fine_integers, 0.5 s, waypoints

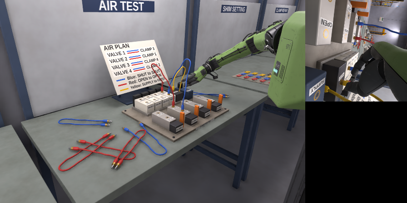R 402 -586 972, 86 -5 -51, 7 100 2, 3, tips 20 31 125, 21 64 125, 6 33 91, -12 68 122. Base. Camera 358 613 1361, 18 -90 -39, -98 -20 0
40181,-58606,97227,870,21070,-217,274,1993,3079,12474,2124,6382,12511,557,3325,9131,-1228,6823,12157,0,0,0

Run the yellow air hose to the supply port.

39901,-60169,94757,2258,21012,-1033,251,1984,3100,12470,2127,6375,12512,557,3320,9134,-1231,6817,12161,1,0,1
